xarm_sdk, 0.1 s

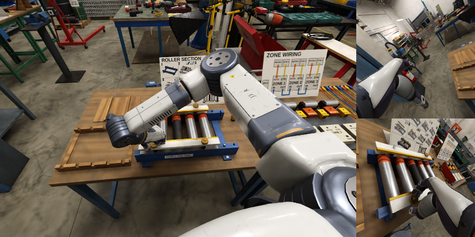R 489 -110 132, 0 0 -100, 36 -93 0, 34, tips 15 20 124, 23 72 126, 7 66 123, -10 40 66, -21 39 59. L 442 394 485, 42 0 -91, -91 0 -42, 96, tips 15 12 123, 21 -106 124, 4 -106 125, -13 -107 122, -28 -104 102. Base. Camera 122 -38 666, 61 -31 -72, -45 -89 0
right.set_servo_cartesian([488.6, -110.4, 132.3, 179.8, 0.1, 21.2])
right.set_gripper_position(301)
right.move_thumb(15.4, 20.4, 124.0)
right.move_index(23.4, 72.5, 125.5)
right.move_middle(6.7, 66.1, 123.2)
right.move_ring(-9.9, 40.4, 65.9)
right.move_little(-21.1, 39.0, 59.4)
left.set_servo_cartesian([441.6, 394.0, 485.3, -155.0, 0.0, -90.1])
left.set_gripper_position(850)
left.move_thumb(15.0, 12.0, 123.1)
left.move_index(21.1, -105.7, 124.2)
left.move_middle(4.0, -106.2, 125.3)
left.move_ring(-12.6, -106.9, 121.5)
left.move_little(-28.2, -104.4, 102.2)
base.move(0.0, 0.0, 0.0)

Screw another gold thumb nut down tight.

right.set_servo_cartesian([487.7, -107.7, 133.3, 179.8, 0.1, 31.7])
right.set_gripper_position(267)
right.move_thumb(15.2, 20.3, 123.9)
right.move_index(23.5, 73.5, 125.5)
right.move_middle(5.6, 57.3, 119.4)
right.move_little(-21.5, 39.8, 58.6)
left.set_servo_cartesian([440.9, 395.4, 484.5, -155.0, 0.0, -90.1])
